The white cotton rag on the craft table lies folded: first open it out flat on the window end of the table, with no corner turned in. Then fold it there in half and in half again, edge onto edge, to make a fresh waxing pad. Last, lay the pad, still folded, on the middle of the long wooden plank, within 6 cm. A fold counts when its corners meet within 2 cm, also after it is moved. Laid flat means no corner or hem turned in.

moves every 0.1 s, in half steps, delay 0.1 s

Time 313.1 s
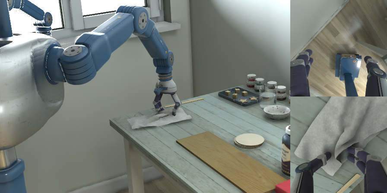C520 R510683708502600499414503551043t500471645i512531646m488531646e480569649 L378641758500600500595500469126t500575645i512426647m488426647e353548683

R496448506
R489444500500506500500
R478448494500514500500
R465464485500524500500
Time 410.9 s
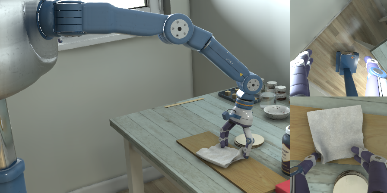C520 R562681609475596488445495583087t500440644i512539646m488548646e515572603 L378606758500600500595500469126t500575645i512426647m488426647e353511683

Rm500505500
Rm500501501
hold
Rm500498501
Rm500497501
R493496494503502501500m500495501
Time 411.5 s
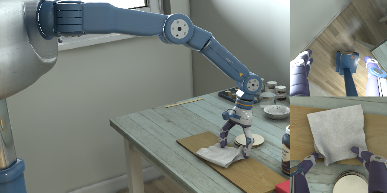C520 R562681609475596488445496583090t500440644i512539646m488555646e515572603 L378606758500600500595500469126t500575645i512426647m488426647e353511683

R493494494505504502500
R493492494509504505500m500497501
R495488493513506505500m500501500
R495484493515506504500
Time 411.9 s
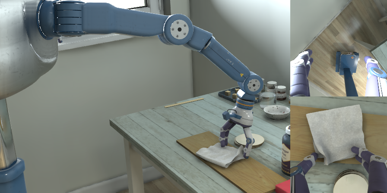C520 R562681610474596490446494584089t500439644i512539646m488551647e515573602 L378606758500600500595500469126t500575645i512426647m488426647e353511683

R499476492508508499500
R503468492501512493500
R508466494497512493500m500501500
R506474493498508494500m500502500
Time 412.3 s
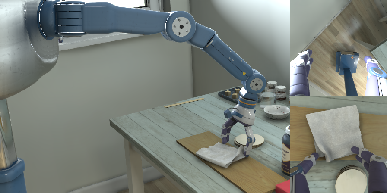C520 R563679609473596497450488586089t500440644i512539646m488552647e517568599 L378606758500600500595500469126t500575645i512426647m488426647e353511683

R499486494499504498500
hold
hold
hold
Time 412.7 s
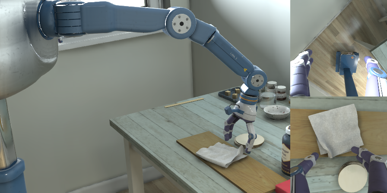C520 R565676609475597498454490588089t500440644i512539646m488554647e518566598 L378606758500600500595500469126t500575645i512426647m488426647e353511683

R487494495500496500500
R484496494501494502500
R495488493499502498500
R508478492498510494500
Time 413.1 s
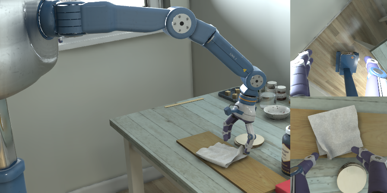C520 R564676609474597497452490587089t500440644i512539646m488554647e518566598 L378606758500600500595500469126t500575645i512426647m488426647e353511683

R506480493498508494500
hold
hold
R484488498496508500500
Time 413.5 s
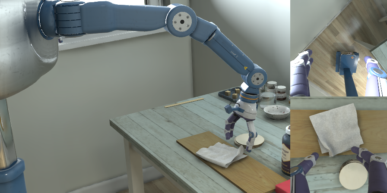C520 R566674609477597497456492589089t500440644i512539646m488554647e518564597 L378606758500600500595500469126t500575645i512426647m488426647e353511683

R472486501491516500500
R460484502489522500500
R453480503488524498500
R456480504488520498500
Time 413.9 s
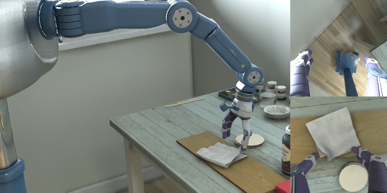C520 R562673610476597495464496593089t500440644i512539646m488554647e519559595 L378606758500600500595500469126t500575645i512426647m488426647e353511683

R467482499491516500500
R479486496496510500500
R491490493498504501500
hold
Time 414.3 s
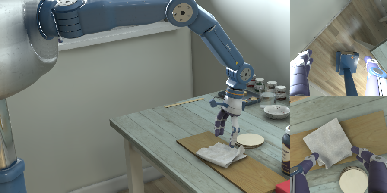C520 R555672612476597492476502597089t500440644i512539646m488554647e519553591 L378606758500600500595500469126t500575645i512426647m488426647e353511683

hold
Rt500511501i500508500m500494500
hold
Rt500511501
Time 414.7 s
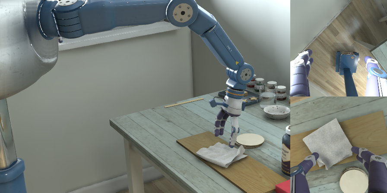C520 R555672612475597492476502597087t500443645i512541647m488553647e519554592 L378606758500600500595500469126t500575645i512426647m488426647e353511683

Rt500509501
Rt500508501
Rt500508501m500499500
Rt500508501
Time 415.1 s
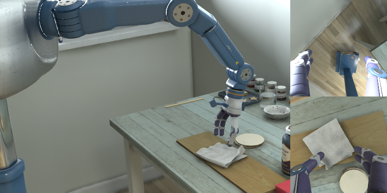C520 R555672612475597492476502597075t500456646i512547646m488548647e519554592 L378606758500600500595500469126t500575645i512426647m488426647e353511683

Rt500508501
Rt500508500
Rt500508500
Rt500508500
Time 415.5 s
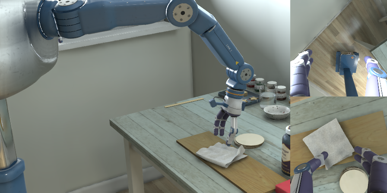C520 R555672612475597492476502597065t500465647i512547646m488548647e519554592 L378606758500600500595500469126t500575645i512426647m488426647e353511683

Rt500507500
R494492492t500508500
R496506491t500508499
R500518489t500508499
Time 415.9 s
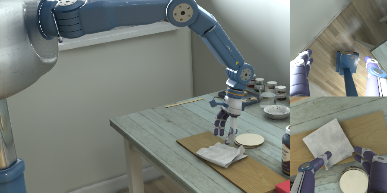C520 R555672612475597492476502597056t500474647i512547646m488548647e519554592 L378606758500600500595500469126t500575645i512426647m488426647e353511683

R501522487t500508499
R503518486t500507499
R503512486t500506499
R501506487
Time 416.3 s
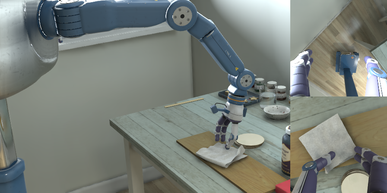C520 R556678611475597492476502597046t500484646i512547646m488548647e518559597 L378606758500600500595500469126t500575645i512426647m488426647e353511683

hold
R497494493
hold
hold
R499488494499490498500
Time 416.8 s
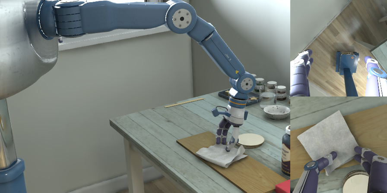C520 R557679610475597492476502597043t500488645i512547646m488548647e518561599 L378606758500600500595500469126t500575645i512426647m488426647e353511683

R503486492500478500500
R507486495500470500500
R509488496500468500500
R510492498499468498500
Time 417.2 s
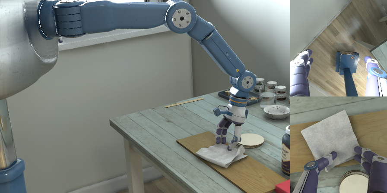C520 R558678610477597489462502593043t500488645i512547646m488548647e518561600 L378606758500600500595500469126t500575645i512426647m488426647e353511683

R506494498499474498500
hold
R497492493
R497492493500500500500
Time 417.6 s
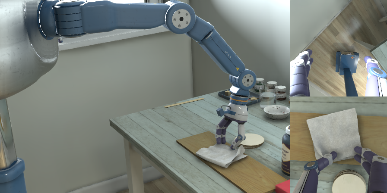C520 R560679611479597485447502585043t500488645i512547646m488548647e517562602 L378606758500600500595500469126t500575645i512426647m488426647e353511683

hold
hold
R501496497500488500500
R506498498500478500500
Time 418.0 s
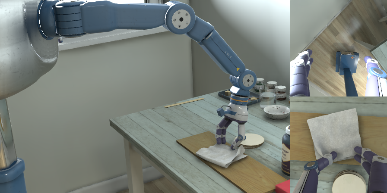C520 R560679610479597485446501584043t500488645i512547646m488548647e517563602 L378606758500600500595500469126t500575645i512426647m488426647e353511683

R501500497502484499500
R498500496503494501500
R497500493
R495500493
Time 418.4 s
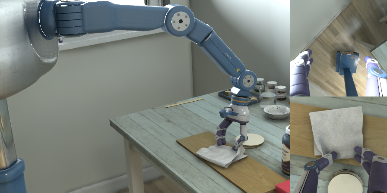C520 R562680611480597484437500578043t500488645i512547646m488548647e516566604 L378606758500600500595500469126t500575645i512426647m488426647e353511683

R495498493
hold
hold
hold
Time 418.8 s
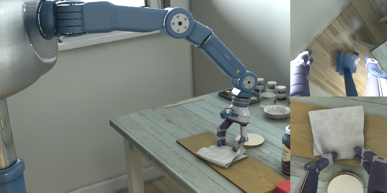C520 R562681611479597484437499578042t500488645i512547646m488547646e516567604 L378606758500600500595500469126t500575645i512426647m488426647e353511683

Rt500495500
hold
Rt500494500
Rt500493501
Rt500493501
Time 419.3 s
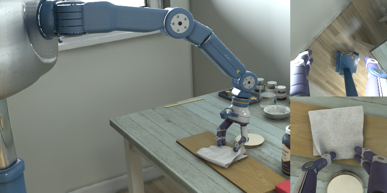C520 R561681611479597485437499578045t500485645i512547646m488547646e516567604 L378606758500600500595500469126t500575645i512426647m488426647e353511683

hold
hold
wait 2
Rt500493500
hold
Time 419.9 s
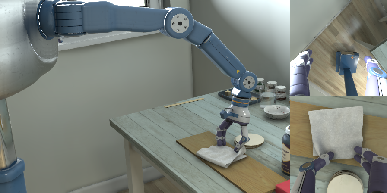C520 R561681611479597485437499578050t500479645i512547646m488547646e516567604 L378606758500600500595500469126t500575645i512426647m488426647e353511683

hold
hold
hold
Rt500498501
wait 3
R497494493497500497500
R495494493496500495500
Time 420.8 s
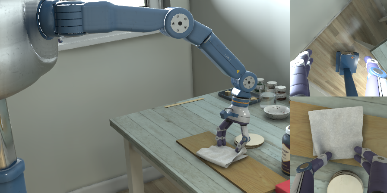C520 R561681611479597485437499578056t500474645i512547646m488547646e516567604 L378606758500600500595500469126t500575645i512426647m488426647e353511683

hold
Rm500501501
hold
hold
R497496493t500488501m500502501
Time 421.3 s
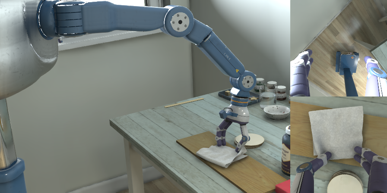C520 R561681611481597484437501578057t500473646i512547646m488547647e516566604 L378606758500600500595500469126t500575645i512426647m488426647e353511683

hold
Rt500489501m500503500
Rt500490500
Rt500491499
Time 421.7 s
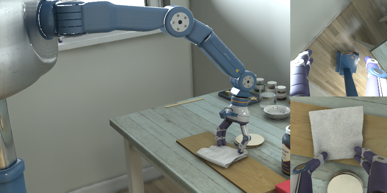C520 R561681611481597484437501578067t500463647i512547646m488547647e516566604 L378606758500600500595500469126t500575645i512426647m488426647e353511683

Rt500492499m500504500
Rt500494499
hold
Rm500503501
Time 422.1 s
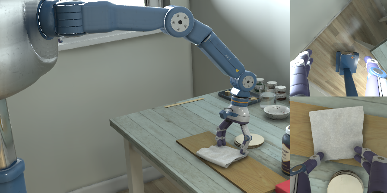C520 R561681611481597484437501578077t500453646i512547646m488548646e516566604 L378606758500600500595500469126t500575645i512426647m488426647e353511683

Rm500502501
Rm500501501
hold
Rt500494499m500501500
Rt500494500
hold
Rt500496500
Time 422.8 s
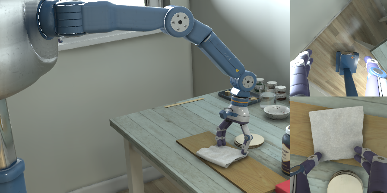C520 R561681611481597484437500578083t500447645i512547646m488548647e516566604 L378606758500600500595500469126t500575645i512426647m488426647e353511683

Rt500496500
hold
Rt500497500
Rt500497500m500500501
hold
Rt500498500
hold
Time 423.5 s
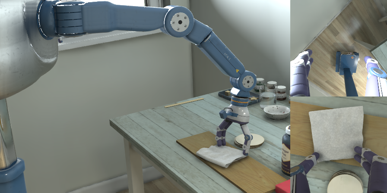C520 R561681611481597484437500578090t500441645i512547646m488547647e516566604 L378606758500600500595500469126t500575645i512426647m488426647e353511683

hold
R497498493500502500500
R497498493501502502500m500501500
R497498493501500502500
R497496493
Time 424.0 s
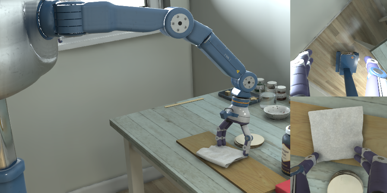C520 R561681611479597485438499578090t500440645i512547646m488547647e516567604 L378606758500600500595500469126t500575645i512426647m488426647e353511683

hold
hold
R495486493
R495478493
R497468493
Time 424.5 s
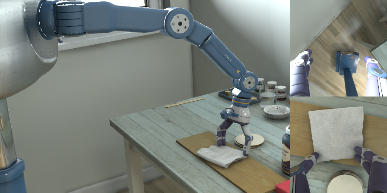C520 R562681611479597485437498578090t500440645i512547646m488548647e516567604 L378606758500600500595500469126t500575645i512426647m488426647e353511683

R500460491499502498500m500499500
R514458492499508498500
R526462491498516496500
R523472492498514496500
